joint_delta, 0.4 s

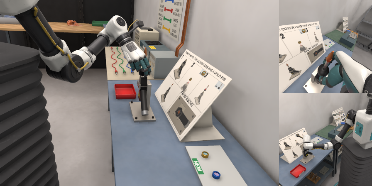R joints 27 -1 81 -46 -112 122, 473 -353 205, 29 -24 -93, -64 -76 0, 44, tips 15 17 124, 24 76 125, 6 76 125, -10 40 66, -21 40 59. Torso joints 424. Base. Camera -329 -638 507, 84 31 -43, 37 -93 6

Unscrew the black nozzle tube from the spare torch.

R494499511499506486492t500502500i500493500m500493500r500500500l499500500 B500500500
